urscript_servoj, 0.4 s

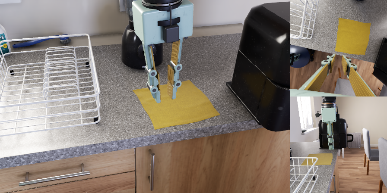R joints -30 34 104 -3 38 116, 698 376 1051, 7 1 -100, 99 10 7, 30. Torso joints 165. Camera 495 -264 1504, 19 80 -58, 97 -22 1
servoj([-0.5254, 0.5882, 1.8227, -0.0482, 0.6677, 2.0313])
rq_move(212)
set_torso([0.165])

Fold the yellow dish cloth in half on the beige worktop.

servoj([-0.5284, 0.5953, 1.8262, -0.0448, 0.6563, 2.0296])
